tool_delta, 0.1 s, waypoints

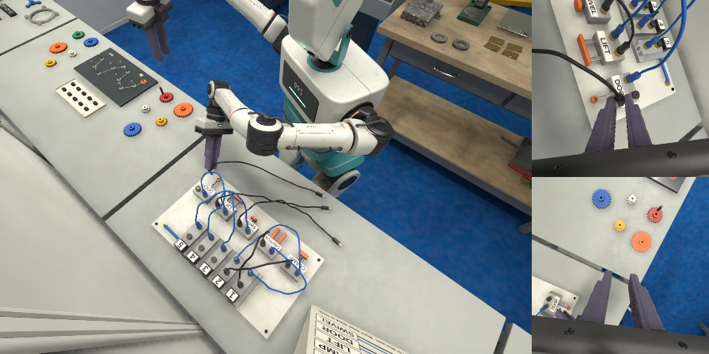R -328 546 760, -12 99 4, 39 1 92, 27. L -194 810 505, -17 75 -64, -66 -57 -49, 14. Base. Camera 1767, 0 87 49, 100 0 0

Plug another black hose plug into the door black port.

R500501499500499501500 L508502502497505508486 B500500500
